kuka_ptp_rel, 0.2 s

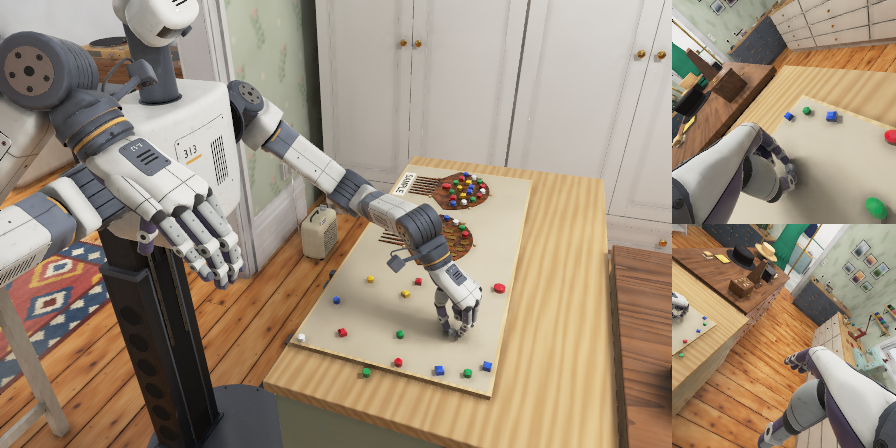R joints 121 83 -70 113 -85 103 -149, 400 -400 442, 0 0 -100, 100 0 0, 96, tips 15 -12 123, 21 106 124, 4 106 125, -13 107 122, -28 104 102. L joints 45 16 -48 85 27 -73 27, 633 39 28, 0 0 -100, -94 34 0, 5, tips 15 -31 124, 16 -60 125, 6 -43 74, -10 -40 66, -22 -39 59. Torso joints 723. Base. Camera 738 -768 759, -34 78 -52, 92 38 -4

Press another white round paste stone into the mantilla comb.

L: GRIP(0.0)
L: SET_thumb({thumb_x 1.0, thumb_y -11.0, thumb_z -3.3})
L: SET_index({index_x 1.5, index_y 9.1, index_z -2.8})
L: SET_middle({middle_x -0.3, middle_y 0.1, middle_z -3.0})
L: SET_ring({ring_x 0.0, ring_y 0.0, ring_z -3.1})
L: SET_little({little_x 0.4, little_y -0.9, little_z -2.3})
